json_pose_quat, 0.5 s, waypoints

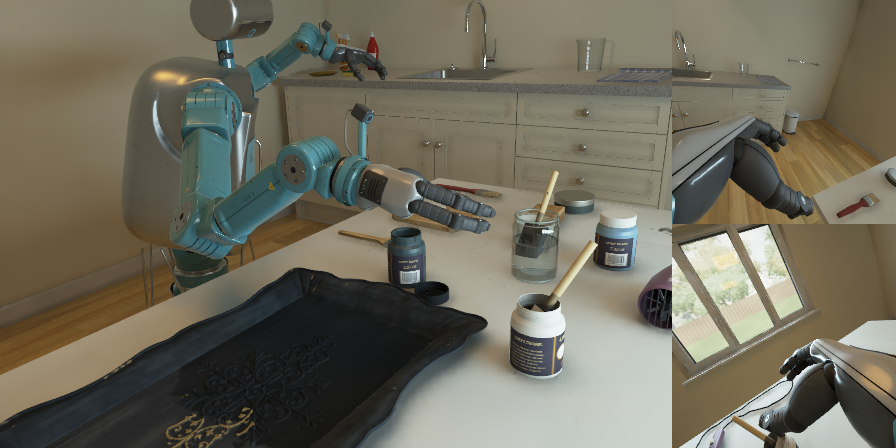R 503 -776 995, 94 0 -35, 3 -100 7, 60, tips 15 9 124, 21 84 126, 4 84 125. L 517 281 1060, 49 -59 -64, -77 -64 0, 80, tips 15 0 125, 21 -94 125, 4 -95 126. Camera 311 -1422 1220, 4 94 -34, 100 -7 -7
{"right": {"position": [0.503, -0.776, 0.995], "rotation": [0.021, 0.820, 0.033, 0.571], "gripper": 0.060, "thumb": [0.015, 0.009, 0.124], "index": [0.021, 0.084, 0.126], "middle": [0.004, 0.084, 0.125]}, "left": {"position": [0.517, 0.281, 1.060], "rotation": [0.178, 0.822, -0.383, 0.382], "gripper": 0.080, "thumb": [0.015, 0.000, 0.125], "index": [0.021, -0.094, 0.125], "middle": [0.004, -0.095, 0.126]}}

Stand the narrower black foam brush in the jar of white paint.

{"done": true}
